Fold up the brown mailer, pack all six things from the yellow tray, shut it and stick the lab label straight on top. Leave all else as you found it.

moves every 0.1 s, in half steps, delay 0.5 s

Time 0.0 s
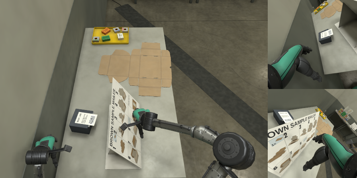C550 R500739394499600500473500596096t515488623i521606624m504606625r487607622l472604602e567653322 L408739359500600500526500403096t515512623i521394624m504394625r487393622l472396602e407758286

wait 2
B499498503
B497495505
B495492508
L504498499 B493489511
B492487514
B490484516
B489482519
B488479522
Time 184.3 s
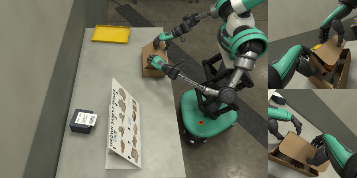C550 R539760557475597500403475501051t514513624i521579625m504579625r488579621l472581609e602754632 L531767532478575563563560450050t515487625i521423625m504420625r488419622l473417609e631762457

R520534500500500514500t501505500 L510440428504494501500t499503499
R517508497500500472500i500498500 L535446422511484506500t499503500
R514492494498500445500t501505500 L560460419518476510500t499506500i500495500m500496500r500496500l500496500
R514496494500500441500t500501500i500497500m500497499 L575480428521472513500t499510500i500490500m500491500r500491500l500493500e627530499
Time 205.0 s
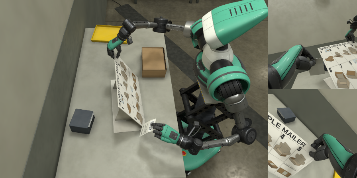C550 R467737506507600500402506481000t513537624i520552625m504551624r487550623l472554610e537723571 L521749399430545555557582506000t515456623i516447625m506455562r490457556l477458550e641771400

R500500503499500501500
R500500500
R500500497
R500500477
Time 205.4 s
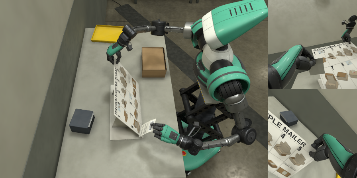C550 R467737499506600500402506483000t513537624i520552625m504551624r487550622l472553610e534723566 L521749399430545555557582506000t515456623i516447625m506455562r490457556l477458550e641771400

R498500456500502503500t501519493i500489496m501497499r501495498
R500500432500504503500
R501502419501506501500
R502500409
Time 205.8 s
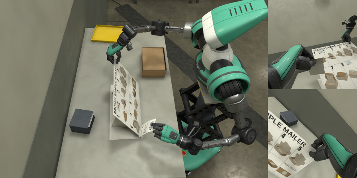C550 R467737499506600499402506483000t513537624i520552625m504551623r487549622l472553610e534723566 L521749399430545555557582506000t515456623i516447625m506455562r490457556l477458550e641771400

R502500404500504503500e486482427
R502500404500506503500
R501502408t502519493i500490496m500498499r501496498l501496499
R498502417500504503500
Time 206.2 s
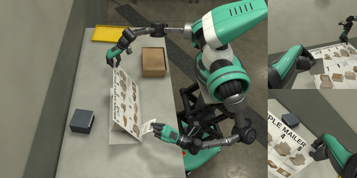C550 R467737487506600499401506485000t513537624i520552625m504551624r487549622l472553610e532722557 L521749399430545555557582506000t515456623i516447625m506455562r490457556l477458550e641771400

R498502428500504503500
R500500446500504503500t502519493i499491496l503496498
R500500463
R500500480
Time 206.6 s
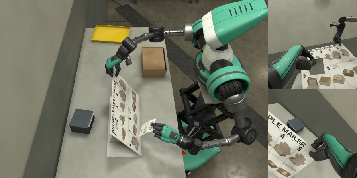C550 R467737469507600500401507487000t513537624i520552625m504551624r487549622l472553610e529718541 L521749399430545555557582506000t515456623i516447625m506455562r490457556l477458550e641771400

hold
hold
hold
hold
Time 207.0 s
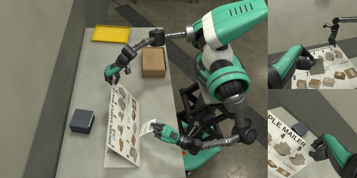C550 R467737457506600500401506489000t513537624i520552625m504551624r487549622l472552610e530715530 L521749399430545555557582506000t515456623i516447625m506455562r490457556l477458550e641771400

hold
R497500500
Lt503488495i505523488m500500501l501500500
Rt503519494r502496498
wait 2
R500498500t501510497i500495498m500499499r500497499l501498499
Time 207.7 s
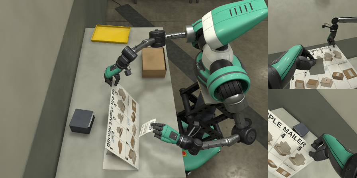C550 R467737456506600499401506489000t513537624i520552625m504551624r487549622l472552609e530715529 L521749399430545555557582506000t515456623i516447625m506455562r490457556l477458550e641771400

R500496500t500500499i500499500m500499500r499500500l500499500
Rt500499500i500501500m500501500r500501500l500501500
Rt500499500i500501500m500502500r500502500l500502500
Rt500499500i500502500m500503500r500502500l500503500
Rt500498500i500503500m500503500r500503500
Rt500492500i500510500m500510501r500511500l501511500
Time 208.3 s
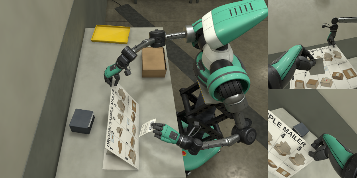C550 R467737456506600499401506489000t514536624i520552625m504552624r487549623l472553610e530715529 L521749399430545555557582506000t515456623i516447625m506455563r490457556l478458550e641771400

R500492500t501487500i500515500m500515501r500515500l501517500
R501460504t501484500i500518500m500515501r501518500l500516500
R504426516t501485500i500517500m500517500r501516499l500516500
R517428554499494499500t500492500m500512500l501512499e493474547
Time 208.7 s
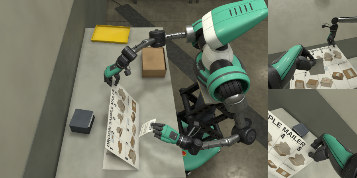C550 R467737456505600499401505489005t514534624i520554625m504554624r487552623l471555610e530715529 L521749399430545555557582506000t515456623i516447625m506455563r490457556l478458550e641771400

R530456597500488497500r500509499e492492605
R537502633500484497500t500499500e498518644
R543536638501482496500e516542654
R550574623501482496500
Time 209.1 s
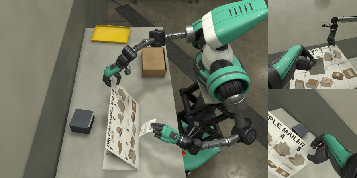C550 R467732456505600499401505490037t515519625i521572625m504570625r488570623l472573610e530711528 L520749399430545555557582506000t515456623i516447625m506455563r490457556l478458550e641771400

R554596599501482496500
R555614572503482494500
R550616552503484494500
R540602537501486496500
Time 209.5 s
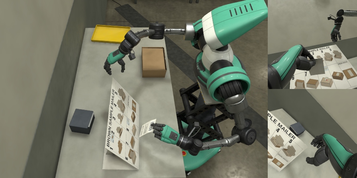C550 R473726476506600499402505482052t515513625i521580625m504580625r488581621l473583609e530714553 L521749399430545555557582506000t515456623i516447625m506455563r490457556l478458550e641771400

R530576527501490499500
R518542515
hold
R501502499
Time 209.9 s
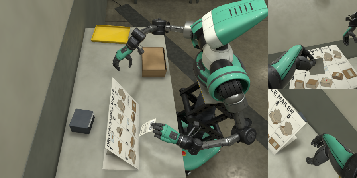C550 R483745494507600501405507470052t515513625i521580625m504580625r488581621l473583609e539727574 L521749399430545555557582506000t515456623i516447625m506455563r490457556l478458550e641771400

hold
hold
B500499500
B498497501
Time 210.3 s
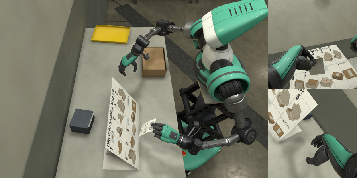C550 R488758499508600502407508465052t515513625i521580625m504580625r488581621l473583609e544732580 L521749399430545555557582506000t515456623i516447625m506455563r490457556l478458550e641771400

B496493503
B493489505
B491485507
B489481509
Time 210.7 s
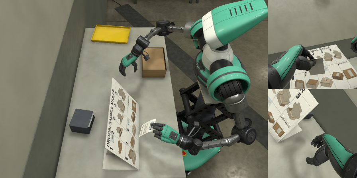C550 R488758499508600502407509465052t515513625i521580625m504580625r488581621l473583609e544732580 L521749399430545555557582506000t515456623i516447625m506455563r490457556l478458550e641771400

B487477510
B485473512
B483470513
B482467515
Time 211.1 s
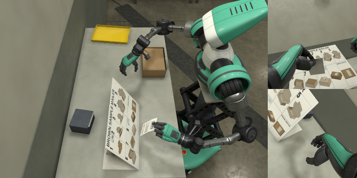C550 R490758501508600503407509464052t515513625i521580625m504580625r488581621l473583609e545732583 L524749401430545555557582506000t515456623i516447625m506455563r490457556l478458550e644771404

B480464516
B478460517
B476458518
B475455519
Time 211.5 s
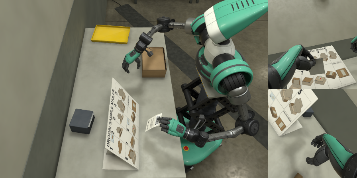C550 R495758508508600503409509461052t515513625i521580625m504580625r488581621l473583609e547732591 L531749409428545552557582508000t515456623i516447625m506455563r490457556l478458550e652771416

B474453521
B473451521
B472451522
B472449522
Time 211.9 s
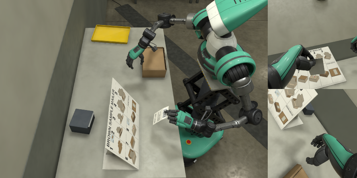C550 R501758518508600503410509456052t515513625i521580625m504580625r488581621l473583609e549732604 L542749422425545549557582511000t515456623i516447625m506455563r490457556l478458550e662771434

B471448523
B471447523
B470446524
B471446523
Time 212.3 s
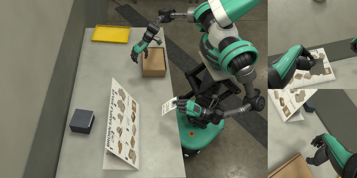C550 R508758532508600504413509451052t515513625i521580625m504580625r488581621l473583609e551732620 L555749438423545544556582514000t515456623i516447625m506455563r490457556l478458550e674771457

B470447523
B471448523
B471448523
B473450522
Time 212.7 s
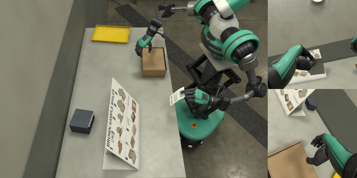C550 R515758547507600504416509446052t515513625i521580625m504580625r488581621l473583609e552732638 L568749456420545539555582518000t515456623i516447625m506455563r490457556l478458550e686771483

B473451521
B474453520
B475455520
B476458519
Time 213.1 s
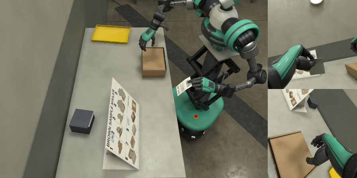C550 R522758562507600505420508440052t515513625i521580625m504580625r488581621l473583609e552732656 L580749475418545534554582521000t515456623i516447625m506455563r490457556l478458550e696771509

B478460518
B479463516
B481466515
B482470513
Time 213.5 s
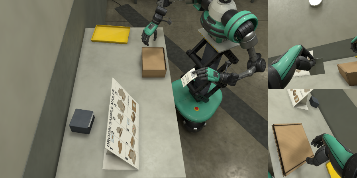C550 R526758577507600505424508436052t515513625i521580625m504580625r488581621l473583609e551732672 L589748493416545529552582524000t515456623i516447625m506455563r490457556l478458550e703771534

B485473511
B487477510
B489480509
B490484507
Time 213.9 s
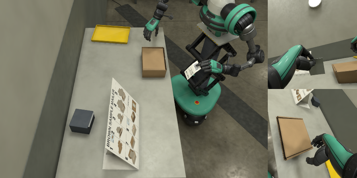C550 R529758589507600505427508432052t515513625i521580625m504580625r488581621l473583609e550732684 L596749508415545525551582527000t515456623i516447625m506455563r490457556l478458550e708771554

B491488505
R508496503500500500500 B494492504
R513494504
hold
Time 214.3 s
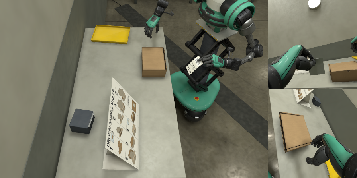C550 R530758596507600505429508430052t515513625i521580625m504580625r488581621l473583609e549732692 L600748517414545523550582528000t515456623i516447625m506455563r490457556l478458550e710771566

hold
hold
hold
hold
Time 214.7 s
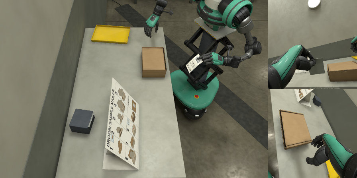C550 R531758599507600506430509429052t515513625i521580625m504580625r488581621l473583609e548732696 L601748521414545522550582529000t515456623i516447625m506455563r490457556l478458550e711771573

L470502521501502501500
L437506536503504500500
L414508550504508501500t504486494i505524487
L410508554504508501500t504481492i506528484
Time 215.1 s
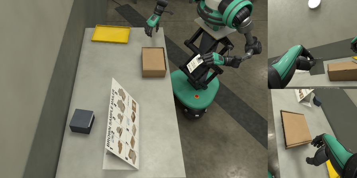C550 R531758598507600506430509430052t515513625i521580625m504580625r488581621l473583609e548732696 L601749521414545522550582529000t515456623i516447625m506455563r490457556l478458550e712771573

L408510556504506501500t505477490i507532481e459504439
L408510556503506500500t505473487i508535478e453500437
L411510556506506500500t506470484i509538474e443502438
L408508556506506500500t507466480i510541469
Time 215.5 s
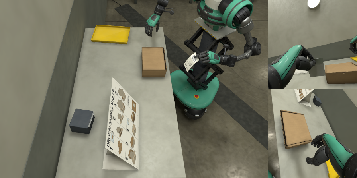C550 R531758598507600506430509430052t515513625i521580625m504580625r488581621l473583609e548732696 L591749526414545525551581529000t515457623i517448625m506455563r490457556l478458550e709772569

L407510557504506501500
L405510556504508501500t507467481
L408510556504508501500
L410510554503506500500
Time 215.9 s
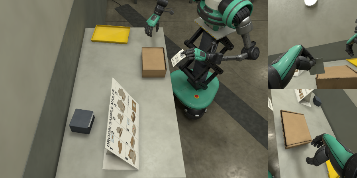C550 R531758598507600506430509430052t515513625i521580625m504580625r488581621l473583609e548732696 L572751537415543531552581529000t515456623i517448625m506455563r490457556l478458550e701773560

L410510554504506501500
L413510554506506500500
L424506548503506500500
L442504538503504500500
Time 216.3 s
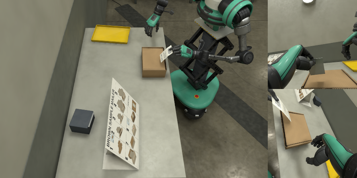C550 R531758598507600506430509430052t515513625i521580625m504580625r488581621l473583609e548732696 L553753549417542537553580529000t515455623i517448625m506455563r490457556l478458550e686775552

L469502523
hold
R504500501 L501498501t506474486i508536475
Lt505481492i507530482m500499498r500499499l500499499
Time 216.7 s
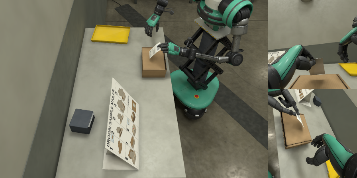C550 R531758598507600506430509430052t515513625i521580625m504580625r488581621l473583609e548732696 L536755559419540542554579529000t515455623i517448625m506455563r490457556l478458550e669777553

Lt504488496i505523489
Li504522489m500500499
Lt504486495m500500501l500500501
L506498503
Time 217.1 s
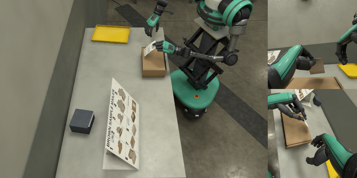C550 R531758598507600506430509429052t515513625i521580625m504580625r488581621l473583609e548732696 L531755562419540543554579529000t515456623i517448625m506455563r490457556l478458550e665777554

hold
hold
hold
L503510503494502500500
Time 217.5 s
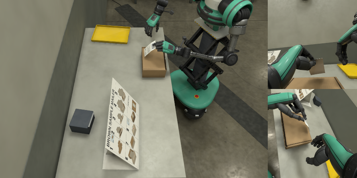C550 R531758599507600506430509430052t515513625i521580625m504580625r488581621l473583609e548732696 L531755561419540543554579529000t516458624i517448625m506455561r490456555l478457550e665777554

L503518503492504500500
L503522503
L504518501
L508518503
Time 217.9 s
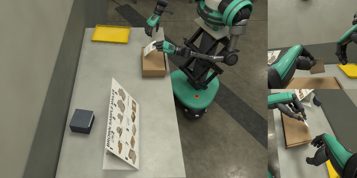C550 R531758599507600506430509430052t515513625i521580625m504580625r488581621l473583609e548732696 L532755562419540543554579529000t516457624i517448625m506454562r490456555l477457550e665777555

L513520501
L520526503
L524530501
L528536503
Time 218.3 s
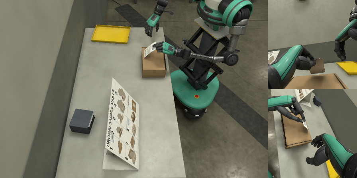C550 R531758598507600506430509430052t515513625i521580625m504580625r488581621l473583609e548732696 L532759562420541543554580525000t516457624i517448625m506454562r490456555l477457550e666777555

L528538500
L527536501
L521530501
L513520501
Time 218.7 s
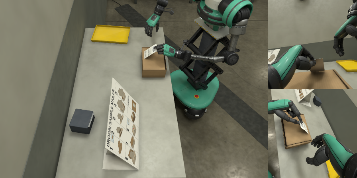C550 R531758598507600506430509430052t515513625i521580625m504580625r488581621l473583609e548732696 L535764562420541543555580525000t516457624i517448625m506454562r490456555l477457550e669779559

hold
hold
hold
R494510463503486497500
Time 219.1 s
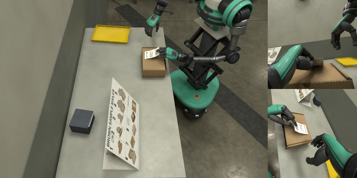C550 R531758599507600506430509430052t515513625i521580625m504580625r488581621l473583609e548732696 L540772562420541543554580525000t516457624i517448625m506454562r490456555l477457550e673782566

R486520421507470496500
R481530388508460494500
R483538381508462494500
R492554388504474496500
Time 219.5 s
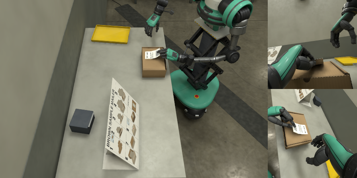C550 R531758598507600506430509430052t515513625i521580625m504580625r488581621l473583609e548732696 L540772562420541543554580525000t516457624i517448625m506454562r490456555l477457550e673782567

R502566407501486499500
R510568445
R510558479 Lt503489496i502516493r500501500
R507538501 Lt501496499i501506498r500501500
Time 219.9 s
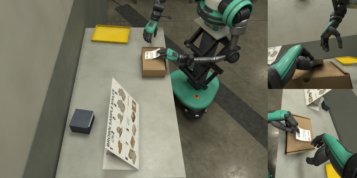C550 R527763580509599513448516416052t515513625i521580625m504580625r488581621l473583609e548732677 L540772562420541543555580525000t516458624i517448625m506454562r490456555l477457550e673782567

R504516504 Lt499501500i498499500r500499500
Ri501501500 Lr500499500
L503500500t500502500i499498500
Lt500502500i499498500
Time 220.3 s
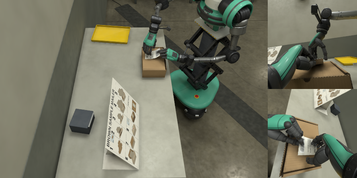C550 R528775567510598515454518413052t515513625i520580625m504580625r488581621l473583609e551735665 L540772562420541543555580525000t517458624i520448625m506454562r490456555l477457550e673782567

Lt501506500i499494500m500501502r500501501l500501501
Ri501502501 Lt500513500i498489500m500500504r500503504l501503503
Rm499502501 Lt500514499i498490500m500501505r500503507l501502506
Lt501511499m500501507r500501504l501501503
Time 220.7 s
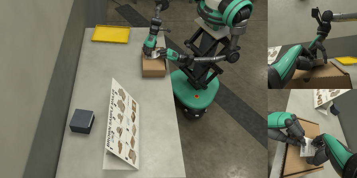C550 R528776567509599513453516413051t515513625i520579625m504579625r488581621l473583609e551736666 L540772562420541543555580525000t515460624i518446625m506454562r490456555l478458551e673782567

Ri501503501 Lt502507499m500501504r500500502l500500502
Ri502503501 Lt503503500m500499503r500500502l500500502
Rm500502501 Lt504501500m500500502
L504498501t504499501r500500502
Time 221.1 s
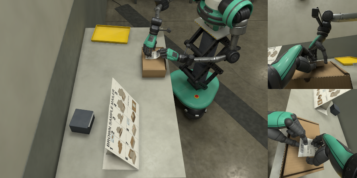C550 R528776567509599513453516413051t515513625i521579625m504579625r488581621l473583609e551736666 L540772562420541543554580525013t513474624i516435625m507455567r490459561l478460555e673782567

Ri501504500 L507496501t504498501m500500502r500500502l500500502
Rm500502500 L513498501t504497501
L520498503t504497500m500500502r500500502l501500501
Ri501504500m500502500 L527500501t504497500r500501502l501501501
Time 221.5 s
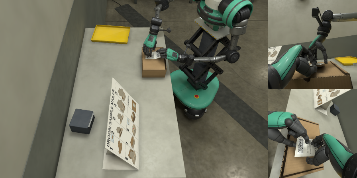C550 R528776567509599513453516413051t515513625i521579626m504580625r488581621l473583609e551736666 L540772562420541543554580525018t513478623i515434625m507455571r490459563l478460557e673782567

L534500500
L545500503t503498500
Ri499504500 L552496498499502499500t502499500e537492489
L544484473489510492500t499499500
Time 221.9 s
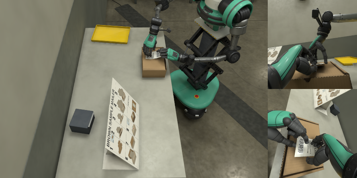C550 R528776567509599513453516413052t515513625i522580625m504580625r488581621l473583609e551736666 L542772562419541543554580525015t515475624i515434625m507456573r490459565l478460559e675782567

R500508503m500502501 L527470442476518485500t498503500i500497500
R499498501i499503500 L517462409467522479500t498509500i500491500
R501484501i499502500 L512460391465520476500t499514500i500486500
R518472501 L504458383469514475500t499516500i500484500
